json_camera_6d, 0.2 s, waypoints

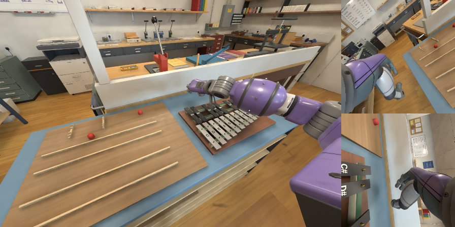R 143 -118 647, 21 7 98, -87 -45 22, 38, tips 15 21 124, 23 74 126, 6 74 125, -10 40 66. L -525 128 103, 0 77 64, 43 58 -69, 16, tips 17 -25 107, 18 -69 108, 6 -44 74, -10 -41 66. Base. Head -26 40. Camera 427, 0 -77 -64
{"right": {"position": [0.143, -0.118, 0.647], "rotation": [-0.457, 0.889, 0.028, -0.865, -0.451, 0.217], "gripper": 0.038, "thumb": [0.015, 0.021, 0.124], "index": [0.023, 0.074, 0.126], "middle": [0.006, 0.074, 0.125], "ring": [-0.010, 0.040, 0.066]}, "left": {"position": [-0.525, 0.128, 0.103], "rotation": [0.903, -0.274, 0.332, 0.430, 0.578, -0.693], "gripper": 0.016, "thumb": [0.017, -0.025, 0.107], "index": [0.018, -0.069, 0.108], "middle": [0.006, -0.044, 0.074], "ring": [-0.010, -0.041, 0.066]}, "base": [0.000, 0.000, 0.000], "head": [-0.453, 0.698]}

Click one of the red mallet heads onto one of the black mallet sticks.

{"right": {"position": [0.081, -0.106, 0.639], "rotation": [-0.678, 0.735, 0.004, -0.687, -0.637, 0.350], "gripper": 0.039, "thumb": [0.015, 0.020, 0.125], "index": [0.024, 0.074, 0.125], "middle": [0.006, 0.074, 0.126], "ring": [-0.010, 0.040, 0.067]}, "left": {"position": [-0.526, 0.128, 0.103], "rotation": [0.903, -0.275, 0.331, 0.430, 0.578, -0.693], "gripper": 0.016, "thumb": [0.017, -0.026, 0.107], "index": [0.018, -0.069, 0.108], "middle": [0.006, -0.044, 0.074], "ring": [-0.010, -0.041, 0.066]}, "base": [0.000, 0.000, 0.000], "head": [-0.453, 0.699]}
